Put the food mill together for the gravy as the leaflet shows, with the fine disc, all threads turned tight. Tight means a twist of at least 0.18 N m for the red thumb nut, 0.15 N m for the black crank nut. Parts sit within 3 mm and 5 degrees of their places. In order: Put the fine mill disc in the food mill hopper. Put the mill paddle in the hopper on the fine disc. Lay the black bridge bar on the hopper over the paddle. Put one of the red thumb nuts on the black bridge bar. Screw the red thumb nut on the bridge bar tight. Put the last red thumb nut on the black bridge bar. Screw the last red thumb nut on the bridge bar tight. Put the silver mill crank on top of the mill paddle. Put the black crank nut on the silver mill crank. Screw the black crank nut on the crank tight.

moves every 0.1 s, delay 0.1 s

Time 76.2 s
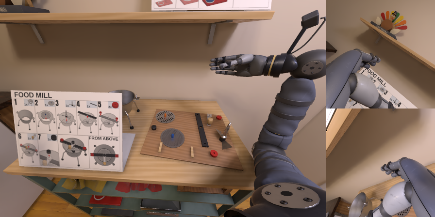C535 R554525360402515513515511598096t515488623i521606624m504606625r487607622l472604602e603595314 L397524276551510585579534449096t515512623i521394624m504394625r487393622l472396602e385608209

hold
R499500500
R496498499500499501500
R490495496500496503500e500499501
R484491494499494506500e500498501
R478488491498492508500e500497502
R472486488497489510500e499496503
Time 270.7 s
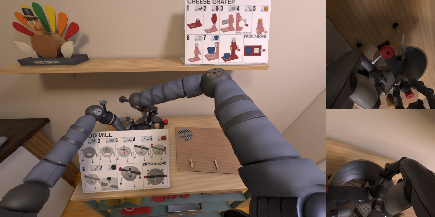C535 R482611383500600500527500596035t515521624i524572625m506572625r490540566l478539559e546535339 L465611371592522533525403498000t521456581i517452625m506457575r490460566l478461560e410594278

R500499499500449500500
R500499500500450501500e540506498
R500500501500454501500
R500499501500461501500
R499500501500466501500
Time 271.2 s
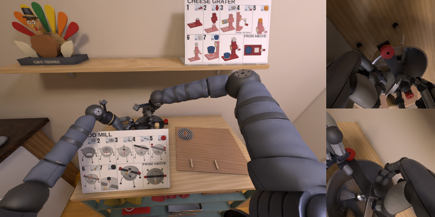C535 R482611382500600500441500581035t515521624i524572625m506572625r490540566l478539559e567536338 L465611371592523533525403498000t521456581i517452625m506457575r490460566l478461560e409594278

R499500501500467500500
R500500500500467500500e509526503
R500500500500467500500e507538504
R501500501500466500500e501543504
R500500500500462500500e490545504 Le500500499
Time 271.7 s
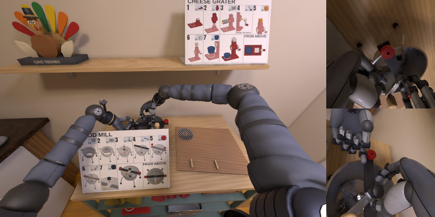C535 R481611382500600500405500532035t515521624i524572625m506572625r490540566l478539559e574548339 L465611371592523533525403498000t521456581i517452625m506457575r490460566l478461560e410594278

R500500500500458500500e477541504
R500501500500454500500
R499500499501451500500t500503500i500498500m500498500
R499499499501465501500t500506500i500495500m500496500
R499499499500485500500m500496500
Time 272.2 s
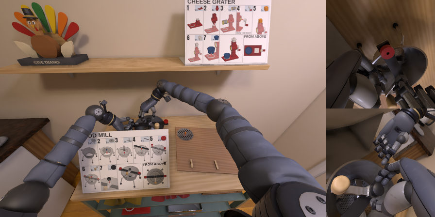C535 R481611382500600500411499454033t515523624i524571625m506571625r490540566l478539559e559565341 L465611371592523533525403498000t521456581i517452625m506457575r490460566l478461560e410595278

Rt500505500i500495500m500496500
Rt500500499i500495500m500496500
Rt500499500i500495500m500496500
Ri500499500m500496500
Rm500496500
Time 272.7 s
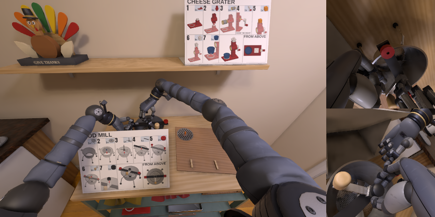C535 R481611382500600500414500449024t515525624i524564626m506564625r490540566l478539559e554565342 L465611371592523533525403498000t521456581i517452625m506457575r490460566l478461560e409595278

Ri500501500m500496500
Rm500495500
Rt501506499i500497499m500499499
Rt501509498i499496499m500498498r500500497l501500498
R501500500500502500500
R501500501500518500500t500508498i499496499m500496498r500500497l501500497
